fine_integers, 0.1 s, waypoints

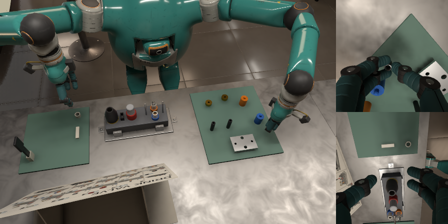R 446 -292 205, 0 1 -100, -100 1 0, 48, tips 0 -33 146, 12 32 146, -12 32 147. L 565 354 43, 0 0 -100, 66 -75 0, 0, tips 0 7 146, 12 -10 147, -12 -8 146. Base. Camera 979 -81 821, -56 9 -82, 16 99 1
44626,-29220,20548,-22046,22334,133,4783,0,-3298,14551,1152,3177,14650,-1151,3212,14687,56492,35350,4345,29366,11061,-27,0,0,666,14591,1151,-1031,14673,-1152,-750,14640,0,0,0

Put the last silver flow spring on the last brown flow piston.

44623,-29223,20550,-21899,22472,120,4823,0,-3322,14554,1152,3118,14643,-1152,3193,14689,56510,35342,8446,29399,11212,9,0,0,242,14429,1151,-558,14479,-1151,-606,14621,29,-12,1
